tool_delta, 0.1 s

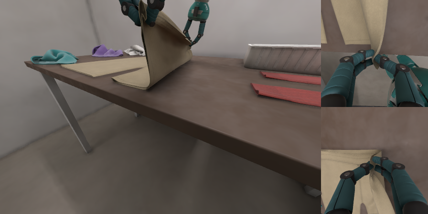R 155 9 633, -9 97 22, 83 19 -52, 0, tips 0 -9 145, 12 3 146, -12 5 147. L -23 -33 220, 0 100 0, 84 0 -54, 0, tips 0 8 143, 12 -8 144, -12 -7 144. Base. Head -22 32. Camera 97, 0 53 85, 100 0 0

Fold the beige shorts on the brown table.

R501485492504503500500t500523487i500483491m500482490 L497476480501500500500t500483491i500512495m500511495 B500500500 E501500
